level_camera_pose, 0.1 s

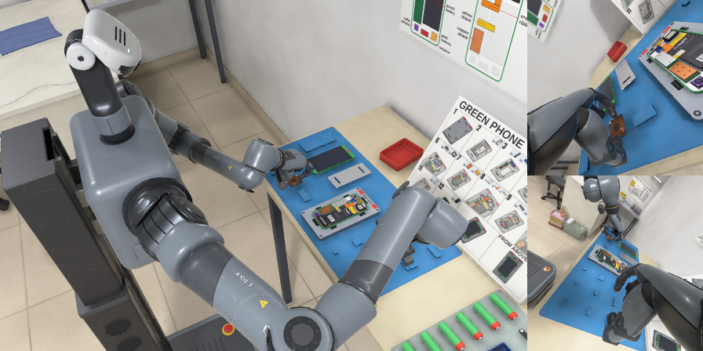R 203 870 646, -1 100 0, -27 0 96, 23, tips 17 19 108, 26 74 109, 6 44 75, -13 40 66. L -15 953 977, -10 97 22, -81 5 -58, 19, tips 17 -21 108, 26 -70 109, 6 -44 66, -13 -41 59. Base. Camera 981, -7 69 72, 99 11 0
R551717411499600500473500596023t500500500i500500500m500500500r500500500 L496738494490597522419505442019t500500500i500500500m500500500r500500500 B500500500

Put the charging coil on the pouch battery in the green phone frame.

R551718411499600500473500596023m500500499 L505736486490597522419505442004t501498498i500504499
